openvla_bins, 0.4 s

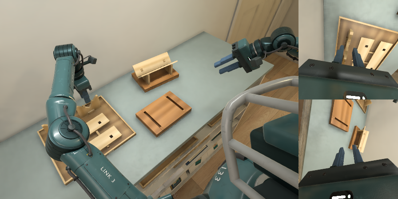R 270 -122 735, -69 31 65, -67 -60 -43, 26. L -258 -8 777, 3 66 75, 64 56 -52, 27. Base. Camera 672, -3 -66 -75

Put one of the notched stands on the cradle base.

128 128 128 128 128 128 61 128 134 135 128 128 128 63 128 128 128
